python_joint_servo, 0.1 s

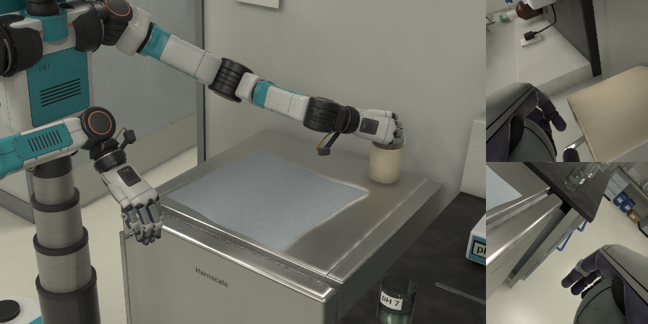R joints 70 50 -85 133 -146 85 -97, 439 -115 65, 0 0 -100, 100 0 0, 52, tips 15 14 122, 21 81 123, 4 81 123, -12 82 120, -28 83 106. L joints 52 40 -44 70 -15 -70 3, 672 515 114, -2 93 -36, -100 -2 0, 8, tips 18 -28 104, 18 -67 105, 6 -36 86, -9 -32 78, -19 -32 70. Torso joints 411. Camera 1244 -869 758, -53 72 -45, 80 60 1
right.servo_j([1.227, 0.874, -1.490, 2.317, -2.551, 1.492, -1.686])
right.gripper.move(0.052)
right.move_thumb(0.015, 0.014, 0.122)
right.move_index(0.021, 0.081, 0.123)
right.move_middle(0.004, 0.081, 0.123)
right.move_ring(-0.012, 0.082, 0.120)
right.move_little(-0.028, 0.083, 0.106)
left.servo_j([0.907, 0.704, -0.760, 1.226, -0.258, -1.229, 0.046])
left.gripper.move(0.008)
left.move_thumb(0.018, -0.028, 0.104)
left.move_index(0.018, -0.067, 0.105)
left.move_middle(0.006, -0.036, 0.086)
left.move_ring(-0.009, -0.032, 0.078)
left.move_little(-0.019, -0.032, 0.070)
torso.move(0.411)

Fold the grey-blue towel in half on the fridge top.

right.servo_j([1.226, 0.872, -1.490, 2.316, -2.552, 1.495, -1.683])
right.move_thumb(0.015, 0.015, 0.122)
right.move_middle(0.004, 0.082, 0.122)
right.move_little(-0.027, 0.083, 0.106)
left.servo_j([0.934, 0.714, -0.746, 1.260, -0.232, -1.260, -0.003])
left.move_index(0.018, -0.066, 0.106)
left.move_ring(-0.009, -0.031, 0.078)
left.move_little(-0.018, -0.032, 0.071)
